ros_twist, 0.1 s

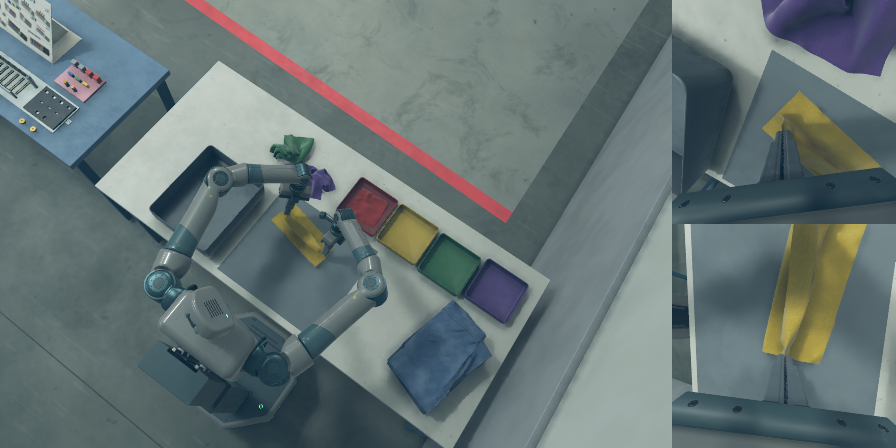R 599 -90 856, -36 6 -93, 92 -12 -37, 2. L 651 156 861, -36 7 -93, 55 -79 -27, 2. Base. Camera 41 -405 2976, 31 16 -94, 57 -82 5

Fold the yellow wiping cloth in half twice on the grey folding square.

right_twist: {linear: {x: -0.098, y: 0.006, z: 0.060}, angular: {x: -0.07, y: -0.35, z: 0.00}}
right_gripper: {position: 0.000}
left_twist: {linear: {x: -0.104, y: 0.012, z: 0.069}, angular: {x: -0.07, y: -0.32, z: -0.01}}
left_gripper: {position: 0.000}
cmd_vel: {linear: {x: 0.000, y: 0.000}, angular: {z: 0.00}}
